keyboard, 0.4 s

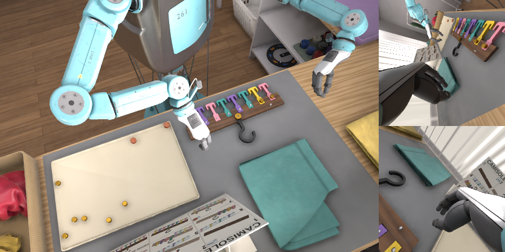R 0 798 395, 0 100 0, 54 0 -84, 21, tips 15 29 125, 24 65 125, 7 65 125. L 422 734 539, 18 86 -47, 86 10 51, 10, tips 15 -34 124, 21 -59 125, 4 -59 125. Base. Camera 880, -4 87 49, 100 5 0

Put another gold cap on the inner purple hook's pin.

R> a66 f3 s52 x1
